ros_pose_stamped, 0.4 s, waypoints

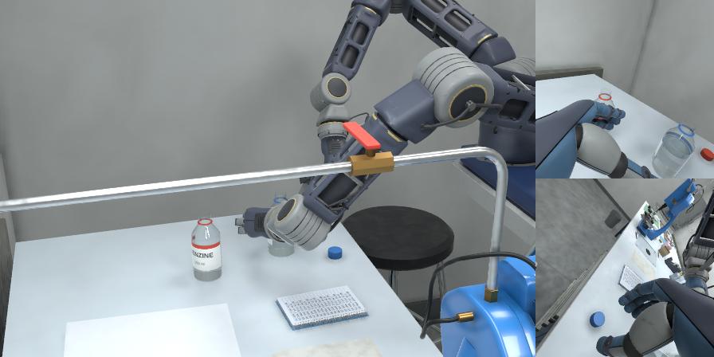R 593 -130 124, 0 0 -100, 21 98 0, 47, tips 13 10 105, 18 69 105, 3 69 105, -10 70 102. L 774 -20 138, -44 -76 -49, -88 48 5, 81, tips 13 10 103, 18 -89 104, 3 -89 105, -11 -90 102. Camera 1086 1294 787, -21 -90 -38, -97 24 -2
right_pose: {position: {x: 0.5925, y: -0.1304, z: 0.1237}, orientation: {x: -0.105, y: -0.995, z: -0.001, w: 0.002}}
right_gripper: {position: 0.0468}
right_thumb: {thumb_x: 0.0126, thumb_y: 0.0097, thumb_z: 0.1049}
right_index: {index_x: 0.0177, index_y: 0.0694, index_z: 0.1055}
right_middle: {middle_x: 0.0033, middle_y: 0.0687, middle_z: 0.1051}
right_ring: {ring_x: -0.0104, ring_y: 0.0696, ring_z: 0.1024}
left_pose: {position: {x: 0.7737, y: -0.0199, z: 0.1383}, orientation: {x: 0.450, y: -0.736, z: 0.241, w: 0.445}}
left_gripper: {position: 0.0806}
left_thumb: {thumb_x: 0.0126, thumb_y: 0.0103, thumb_z: 0.1033}
left_index: {index_x: 0.0177, index_y: -0.0890, index_z: 0.1043}
left_middle: {middle_x: 0.0034, middle_y: -0.0895, middle_z: 0.1053}
left_ring: {ring_x: -0.0106, ring_y: -0.0901, ring_z: 0.1021}

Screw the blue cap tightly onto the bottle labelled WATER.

right_pose: {position: {x: 0.6232, y: -0.0902, z: 0.0495}, orientation: {x: 0.010, y: -1.000, z: 0.001, w: 0.000}}
right_gripper: {position: 0.0470}
right_thumb: {thumb_x: 0.0127, thumb_y: 0.0093, thumb_z: 0.1049}
right_index: {index_x: 0.0176, index_y: 0.0694, index_z: 0.1060}
right_middle: {middle_x: 0.0034, middle_y: 0.0689, middle_z: 0.1052}
right_ring: {ring_x: -0.0105, ring_y: 0.0692, ring_z: 0.1023}
left_pose: {position: {x: 0.7569, y: -0.0905, z: 0.0929}, orientation: {x: 0.393, y: -0.718, z: 0.276, w: 0.504}}
